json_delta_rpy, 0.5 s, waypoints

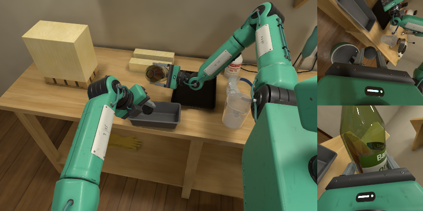R 508 -611 183, 100 -8 0, -5 -63 78, 80. L 457 -275 307, -40 -48 -78, -69 -41 60, 36. Camera 313 221 893, 14 -66 -74, -98 -20 -1

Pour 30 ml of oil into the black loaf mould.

{"right": {"position": {"x": -0.2, "y": -0.1, "z": 0.9}, "rotation": {"roll": -1.0, "pitch": -0.1, "yaw": 0.0}, "grip": 0.64}, "left": {"position": {"x": -1.6, "y": -2.6, "z": -5.7}, "rotation": {"roll": -2.6, "pitch": -0.9, "yaw": -3.2}, "grip": 0.24}}
